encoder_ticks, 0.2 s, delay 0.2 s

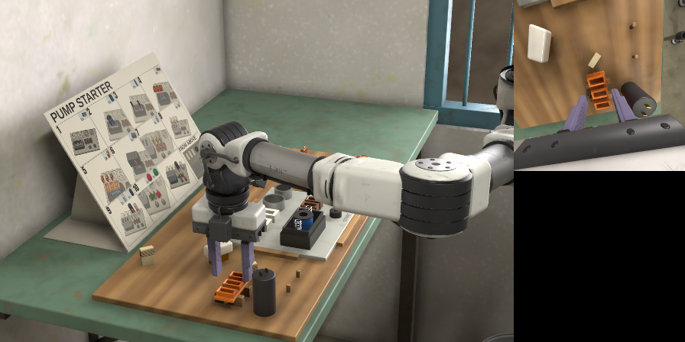R joints -89 96 92 103 84 87 66, 639 299 66, -1 -1 -100, -99 -16 1, 44. Torso joints 588. Camera -35 1311 791, 48 -78 -41, -86 -51 -3
1040,3143,3093,3225,3002,3039,2802,44,588

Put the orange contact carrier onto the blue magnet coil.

1040,3127,3114,3226,3023,3022,2802,44,588
